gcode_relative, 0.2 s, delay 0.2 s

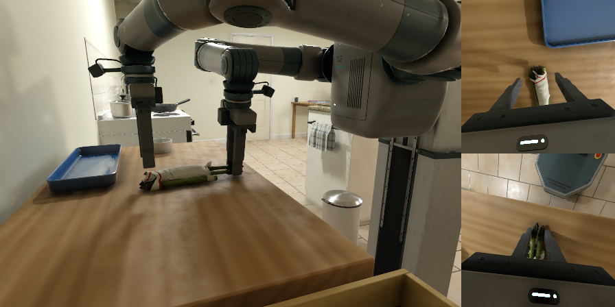R 460 53 26, 4 -21 -98, -22 95 -21, 35. L 670 109 76, 0 0 -100, 26 -97 0, 90. Base. Camera 539 742 235, -10 -96 -24, -99 11 -2

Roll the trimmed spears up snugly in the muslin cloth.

T1 G91 G1 X-5.2 Y-1.2 Z1.5 A0.0 B0.0 C0.0 S32.9
